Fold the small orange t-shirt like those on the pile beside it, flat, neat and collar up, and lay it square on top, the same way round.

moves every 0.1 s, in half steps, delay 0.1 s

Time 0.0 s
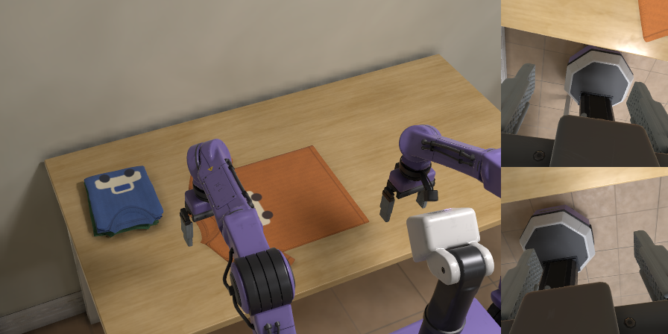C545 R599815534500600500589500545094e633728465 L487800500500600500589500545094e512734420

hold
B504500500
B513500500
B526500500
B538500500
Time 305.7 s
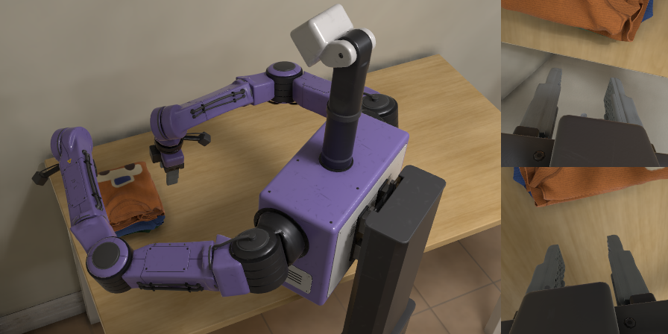C545 R455831574493598520463479590045e529781611 L404831553492598520537522410045e442785465

R472538498 L527540520e509524506
R469538498501500502485e487526475 L527538520501500502485
R470540499501500502500e486526473 L528538522503500500500
R470540496501500502485e486524473 L527538520503500500485
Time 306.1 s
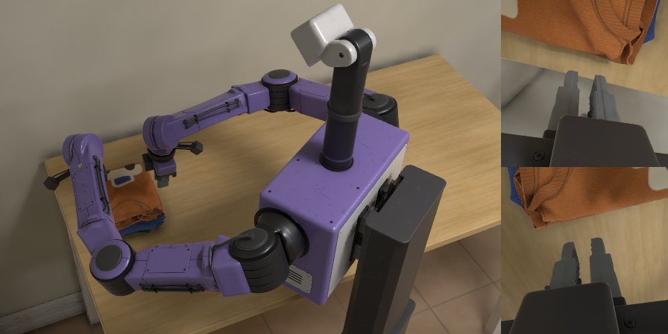C545 R450837573492597521463477590015e526785607 L408837556492597521537523410015e443788466

R472538498e487520475 L527540520
R473538497502500503500e487518475 L526538519501500502500
R480538499e491518480 L518538514
R490538500501500502500e498518487 L509538506
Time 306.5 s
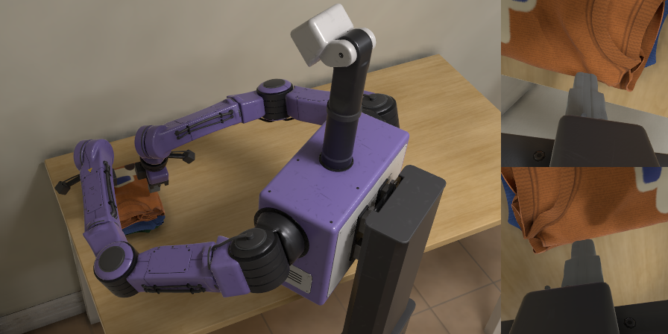C545 R445844573491597522463476590000e524789602 L413844560491597522537524410000e444792468

R497534500 L501536502
R500532500 L500534500
R502528499 L500530500
R502526499 L503526500
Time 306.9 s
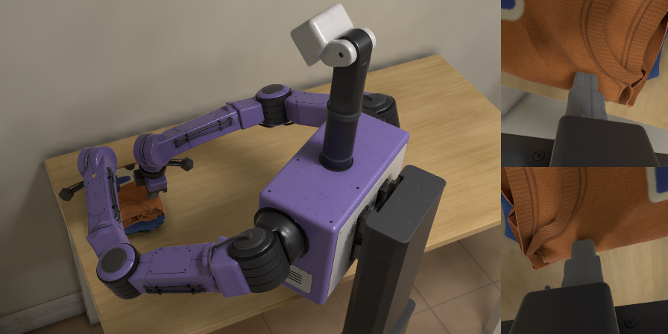C545 R444850573491597522463476590000e523791600 L413851560491597522537524410000e445794469

R502520499 L502522499
R500518500 L502518499
R502514499 L500514497
R500510497 L500510497
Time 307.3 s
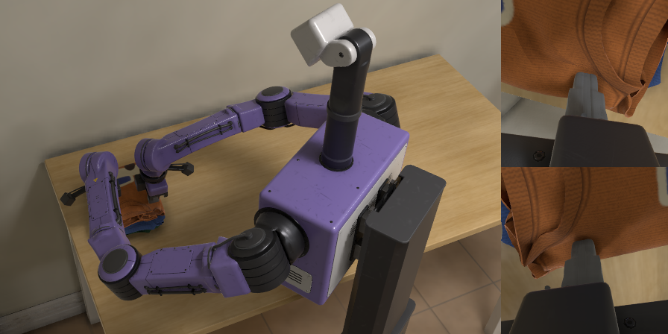C545 R444854573491597522463476590000e523793600 L413854560491597522536524410000e446795469

R501506494 L502508496
R503504493 L503506493
R503504490 L503506490
R503502490 L502504489
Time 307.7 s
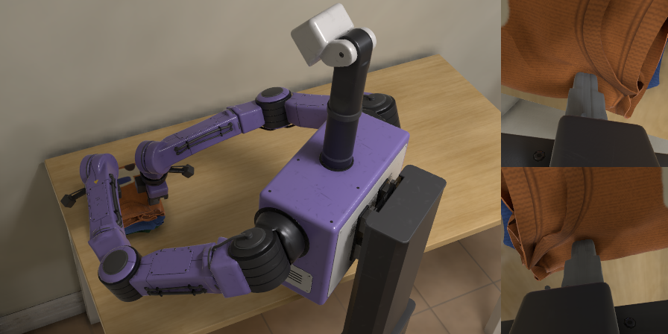C545 R445855572491597522463476590000e523793599 L414855560491597522536524410000e446796468

R502502489e498508494 L502504489
R502500489 L502504486
R502502486 L502504486
R502500486 L502504486
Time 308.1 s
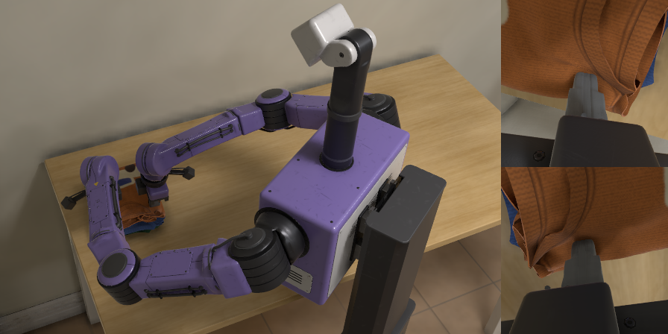C545 R445855571491597522464476590000e523794599 L414855558491597523536524410000e446796466

R502502486 L501504487
R502500489 L501504487e502508489
R500500490 L501504487
R500500490 L501504487
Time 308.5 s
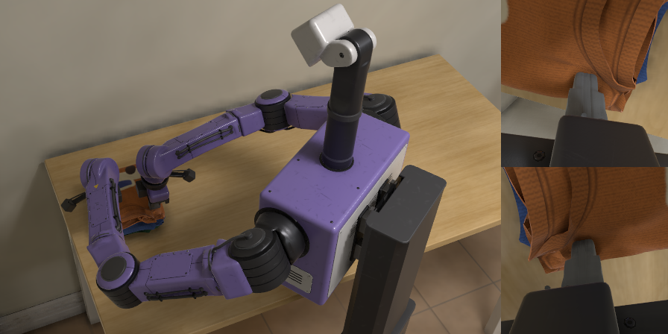C545 R446855569491597522463476590000e523794598 L415855556491597523536525410000e446796464

L500502490
R501498494 L501500492
R500492497 L500494493
R500486497 L499488496
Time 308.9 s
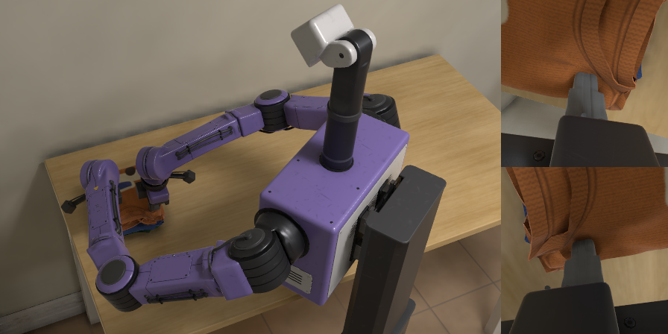C545 R446855567491597522463476590000e523794598 L415855555491597523536524410000e446797463

R500482500 L499482496
R500478500 L500476497
R500474500 L500472500
R500470500e500492503 L501468502
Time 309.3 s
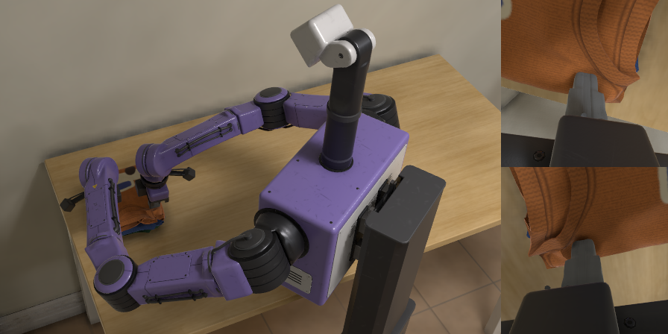C545 R446852567491597522463476590000e522793599 L415852554491597522537524410000e445795462

R500466500 L501466502
R503464500500500500516 L500462500500500500516e496490498
R507464503 L493464497e497492500
R513468505500500500525 L487466495500500500519
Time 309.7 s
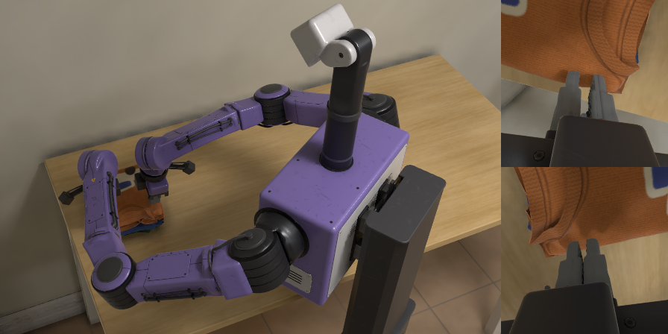C545 R446846567491597522463476590016e522791599 L415846554491597522537524410016e444793462

R520466511499500498500 L478466493499500498500
R526464513499500498516 L471462491499500498516
R530458515e518482532 L469458490499500498500
R533454516499500498516e520482532 L466454487497500500515
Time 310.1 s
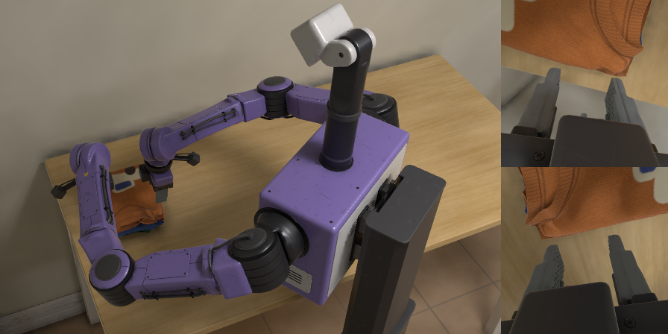C545 R449840569491597522463476590047e524787603 L411840553491597522537524410047e443790462

R533452516496500498500e520480532 L466452487
R533450516496500498515e520474532 L465450488497500500516
R532452517e518472529 L466454490
R530456515499500498516e519474526 L469456490497500500516
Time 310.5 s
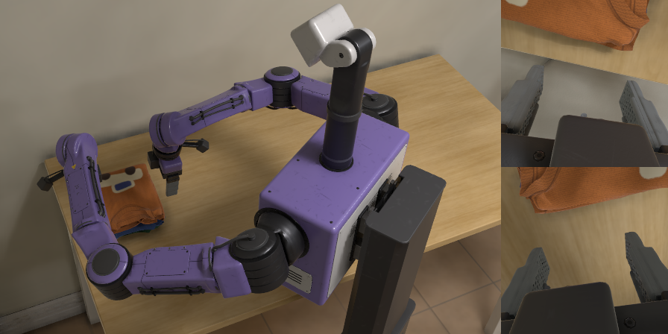C545 R455831572491598520463478590078e527784609 L405831551492597521537522410078e442786463

R526462513e515476521 L474462491
R523470511499502498500e512480516 L478468493
R515482507 L487480495
R507490503499500498500
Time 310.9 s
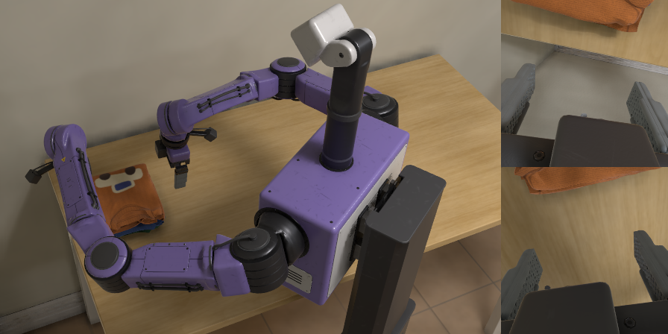C545 R460825574492598520463479591094e531780613 L400825550492598520537521409094e441783464

hold
hold
hold
R490506510501500502488 L502506513502498499488
R478512518503502505477 L502510528506498498477
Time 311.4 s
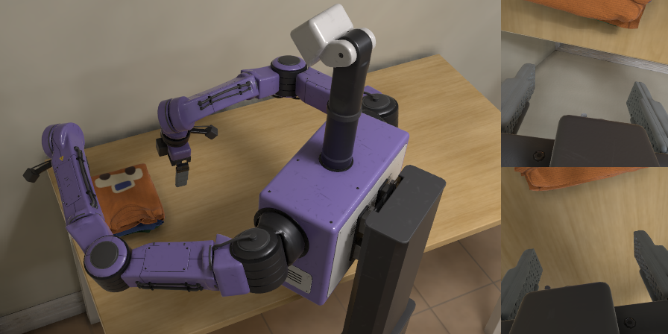C545 R460824574492598519463479591094e531779614 L400824549492598520537521409094e441782464

R467518526506502508500 L506516543509498499500
R460520531508502511488e496522491 L506520550513500498488
R455522537511500512500e497526490 L507524559514500500500e511522529
R452524539511500512488e496528488 L508526563516500498488e513524535
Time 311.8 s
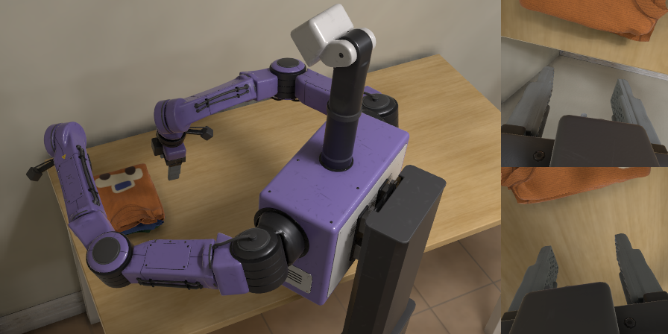C545 R455827578489597522465475590059e530781613 L401827556493597524538525411059e442783468

R447528543512500514500e495524486 L510526569519498499500e512524541
R444530545512502516488e492522486 L511528573519498499488
R442530546512502516500e492518486 L509528575519498499500
R443528548512502516488e492516486 L509528575519498499488
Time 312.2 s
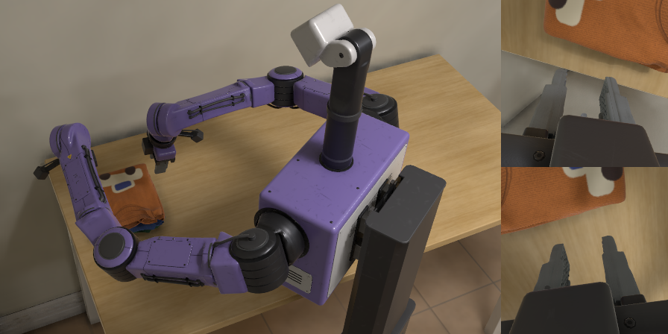C545 R446832585482594528467467588035e529785611 L402832567494594533539533414035e444787474

R445528547512500516500e494514487 L509528572519498499500
R446526545512500516489e490512485 L510526569519498499489
R450524540510500515500e490510485 L508524563517498500500
R453520538509500513488e490508485 L507522559517498500488
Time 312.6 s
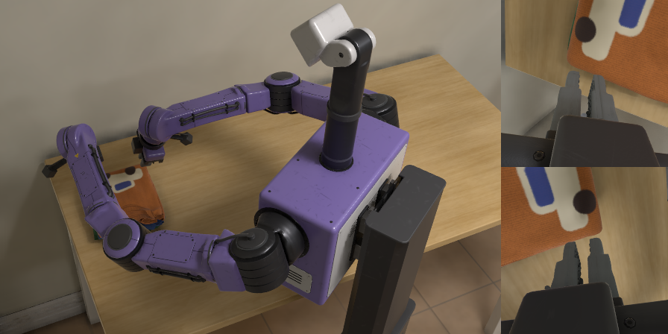C545 R437837593474590535471458586012e528788608 L404837580495590543540541418012e448789483

R460518531508500511500 L506520550514498500500
R467518526507500510500 L506518543512500499500
R479524515 L502522528507500500500
R490530507503500505500 L502530513
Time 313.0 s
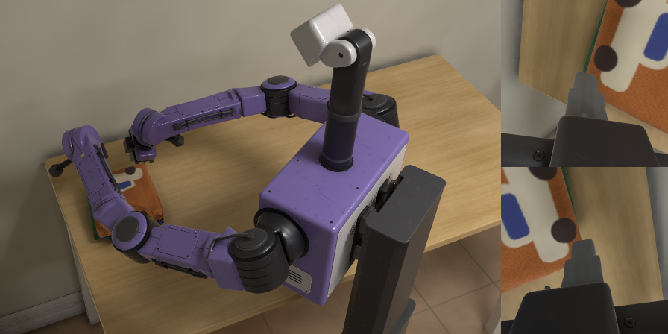C545 R429840599469586539474453584000e526789605 L405840589495586550541548422000e451791489

R498536504 L500536503
R500534500 L500536500
R500532500 L500532500
R500530500e501516492 L500530500
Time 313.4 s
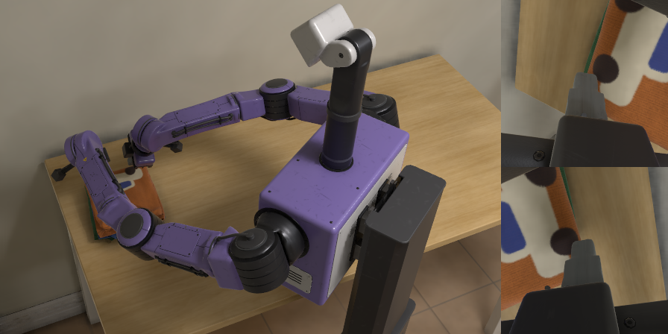C545 R428846600467585541475451584000e525790604 L405846590495585552541549423000e453792492

R502528499 L502526499
R502524496 L500524497
R502520496 L502522496
R500518497 L500520497
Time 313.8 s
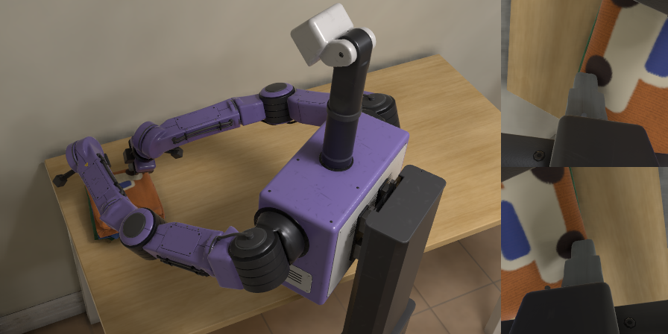C545 R428851600467585541475451583000e526792603 L405851590495585552541549423000e454793492

R500518497 L500516497
R500516497 L500514497
R503514498 L500512497
R502512499 L500512497
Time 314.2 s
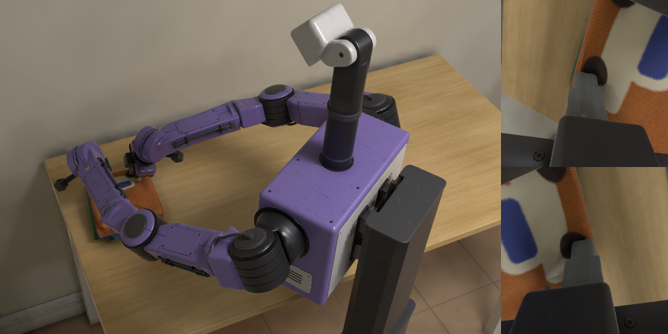C545 R428854599467585541475451583000e525793602 L405854590495585552541549423000e454794493

R502510499
hold
hold
R500506500 L499506498
R500500500 L499500498
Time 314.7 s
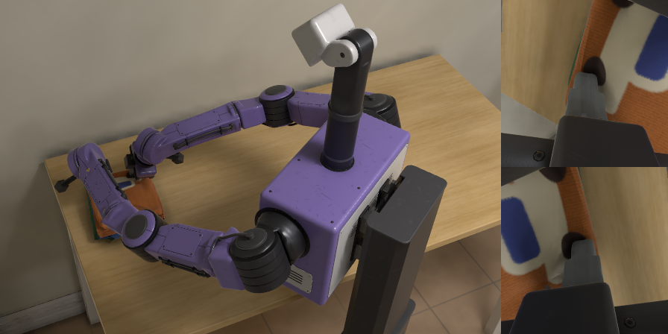C545 R428854599466585541476450583000e525793602 L405854590495585552540550423000e454794492

R500496500 L500496500
R501496502 L498496501
hold
L500498500
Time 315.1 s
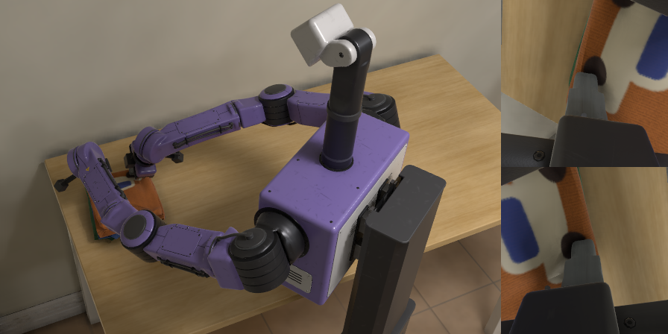C545 R428854599467585541475451583000e525793602 L405854590495585552541549423000e454794492

hold
hold
hold
R498494501 L500494500
R498486501 L500486500e499504496
